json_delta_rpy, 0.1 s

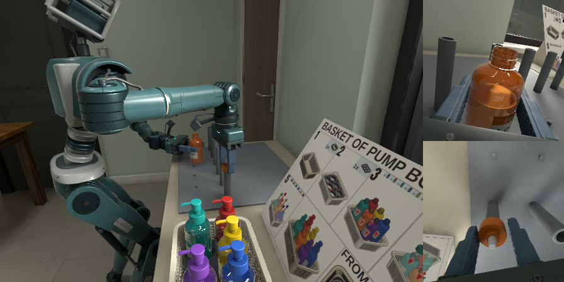R 272 -507 935, 0 0 -100, 21 98 0, 37. L 339 -227 895, 52 -86 -1, -86 -52 0, 53. Base. Camera -114 -1010 1241, 52 78 -34, 82 -57 -4

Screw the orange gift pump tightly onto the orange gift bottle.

{"right": {"grip": 0.30}, "left": {"grip": 0.40}}
